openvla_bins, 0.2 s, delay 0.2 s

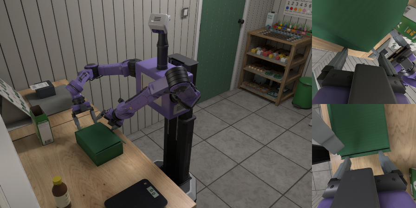R -380 113 1390, 29 94 16, -77 33 -54, 85. L -277 104 1383, -62 36 70, -74 -56 -37, 94. Base. Camera 904, 1 -85 -52

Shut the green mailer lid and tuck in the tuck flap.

128 128 128 128 128 128 233 122 121 118 126 128 131 254 128 128 128
